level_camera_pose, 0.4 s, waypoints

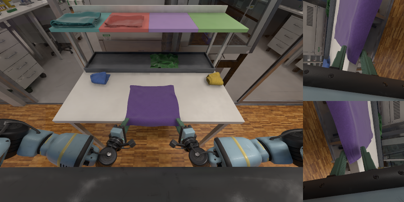R 146 546 276, -20 33 92, 0 -94 34, 34. L -135 546 278, 21 33 92, 0 94 -34, 33. Base. Head 0 52. Camera 1344, 0 78 62, 100 0 0
R536636319480533592500406534034 L466636319521533592500594466033 B500500500 E500500

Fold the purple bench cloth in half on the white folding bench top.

R536634319480533592500406534023 L466634319521534592500594466024
